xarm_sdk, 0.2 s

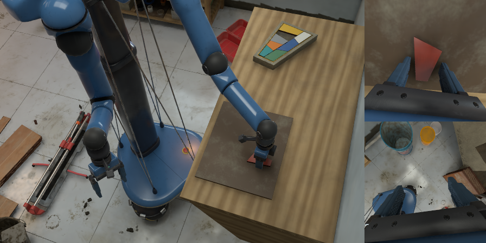R 347 -399 199, 27 -18 -95, -8 -98 17, 94. L 614 136 27, 0 0 -100, -36 93 0, 62. Base. Camera 1039 -545 1511, -45 33 -83, 68 72 -8
right.set_servo_cartesian([347.3, -399.3, 198.6, 170.1, -16.1, -2.0])
right.set_gripper_position(850)
left.set_servo_cartesian([613.8, 135.7, 26.6, 179.9, 0.2, -159.1])
left.set_gripper_position(565)
base.move(0.0, 0.0, 0.0)

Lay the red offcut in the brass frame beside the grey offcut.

right.set_servo_cartesian([347.2, -399.2, 198.6, 170.1, -16.1, -2.0])
left.set_servo_cartesian([613.4, 134.9, 26.3, 180.3, 0.5, -159.1])
left.set_gripper_position(203)
base.move(-0.1, 0.1, 0.0)
